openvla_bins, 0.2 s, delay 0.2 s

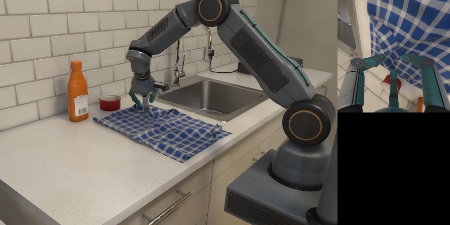R -93 -35 1308, 1 65 76, -77 49 -41, 42, tips 0 -29 146, 25 15 147, -25 14 147. Camera 1412, 5 -93 -36

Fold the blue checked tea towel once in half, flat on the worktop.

130 128 131 140 108 109 76 128 128 128 128 128 128 128 128 128
